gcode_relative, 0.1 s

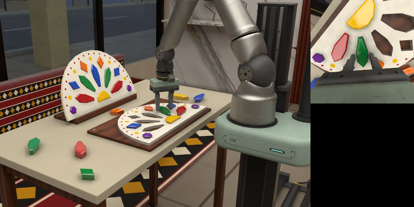R -41 -390 40, 0 0 -100, 81 -59 0, 44. Base. Camera 1150 330 527, -80 -51 -32, -54 84 1

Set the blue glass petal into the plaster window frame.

G91 G1 X-4.9 Y0.3 Z6.8 A0.0 B0.0 C-1.0 S44.4
